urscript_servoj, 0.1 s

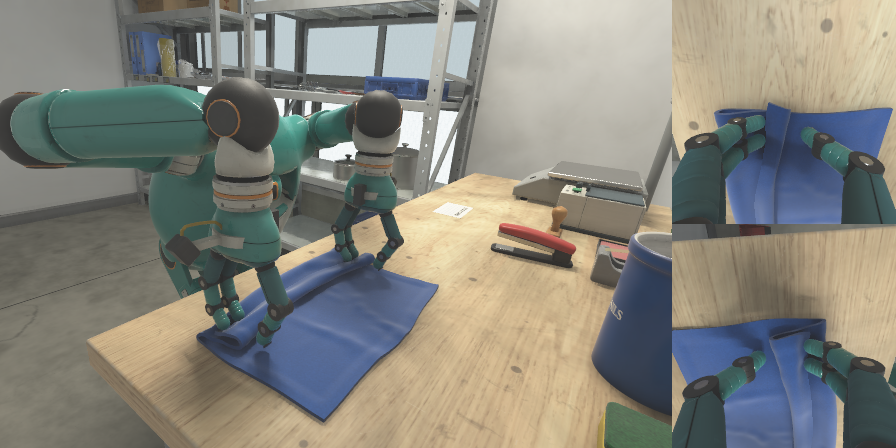R joints 106 90 -66 85 -81 97 21, 542 -430 926, 2 0 -100, -100 0 -2, 41, tips 0 -29 144, 12 29 146, -12 30 146. L joints 137 5 -82 36 -74 93 60, 542 -170 926, 1 0 -100, 100 1 1, 38, tips 0 27 144, 12 -28 146, -12 -28 146. Torso joints 358. Camera 830 -675 1191, -54 77 -34, 80 59 7
servoj([1.8462, 1.5785, -1.1436, 1.4850, -1.4073, 1.6859, 0.3674]) # right
rq_move(172) # right
set_thumb([0.000, -0.029, 0.144]) # right
set_index([0.012, 0.029, 0.146]) # right
set_middle([-0.012, 0.030, 0.146]) # right
servoj([2.3877, 0.0888, -1.4390, 0.6251, -1.2955, 1.6297, 1.0530]) # left
rq_move(178) # left
set_thumb([0.000, 0.027, 0.144]) # left
set_index([0.012, -0.028, 0.146]) # left
set_middle([-0.012, -0.028, 0.146]) # left
set_torso([0.358])

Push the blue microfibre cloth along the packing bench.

servoj([1.8544, 1.5551, -1.1502, 1.4511, -1.4003, 1.7288, 0.3580]) # right
rq_move(179) # right
set_thumb([0.000, -0.028, 0.145]) # right
set_index([0.012, 0.026, 0.147]) # right
set_middle([-0.012, 0.027, 0.147]) # right
servoj([2.3858, 0.0439, -1.4287, 0.5205, -1.2764, 1.6687, 0.9976]) # left
rq_move(179) # left
set_thumb([0.000, 0.027, 0.145]) # left
set_index([0.012, -0.027, 0.146]) # left
set_middle([-0.012, -0.028, 0.147]) # left
